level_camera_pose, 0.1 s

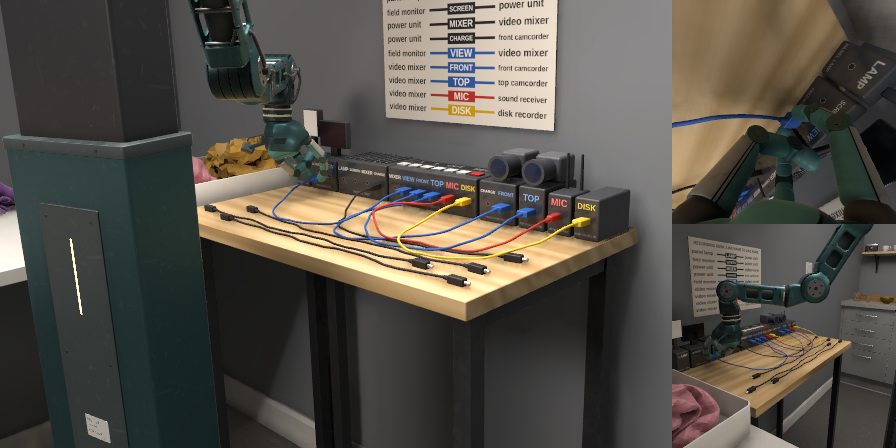R -67 316 1579, 41 82 39, 59 -57 57, 28, tips 0 29 107, 17 10 153, -16 9 153. Base. Camera 355, -1 26 97, 100 5 0
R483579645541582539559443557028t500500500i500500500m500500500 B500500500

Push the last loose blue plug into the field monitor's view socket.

R484579646541582540559443557014t500500499i492496497m507495497
